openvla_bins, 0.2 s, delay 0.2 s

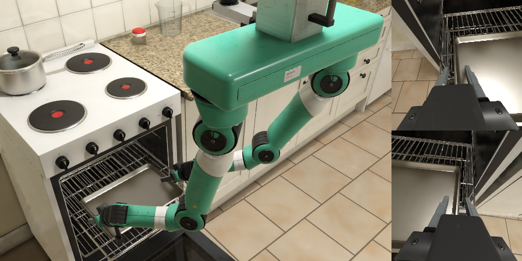R -108 182 1527, -50 22 84, 74 -40 55, 40. L -346 305 1360, -50 22 84, 74 -40 54, 40. Base. Camera 1643, 0 -81 -59

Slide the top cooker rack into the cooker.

147 131 115 133 114 124 126 153 129 123 128 128 128 126 128 128 128
